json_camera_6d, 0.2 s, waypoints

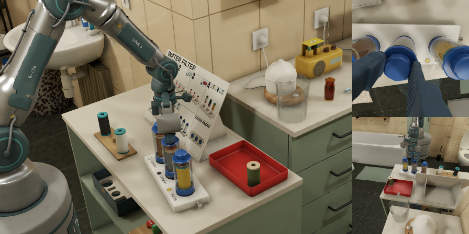R -19 69 1628, 9 86 50, 8 49 -87, 37. Base. Camera 1838, -10 -86 -50
{"arm": {"position": [-0.019, 0.069, 1.628], "rotation": [0.992, -0.120, 0.029, 0.084, 0.493, -0.866], "gripper": 0.037}, "base": [0.000, 0.000, 0.000]}

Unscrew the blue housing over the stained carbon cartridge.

{"arm": {"position": [-0.013, 0.069, 1.631], "rotation": [0.938, -0.246, 0.243, 0.332, 0.443, -0.833], "gripper": 0.027}, "base": [0.000, 0.001, 0.000]}
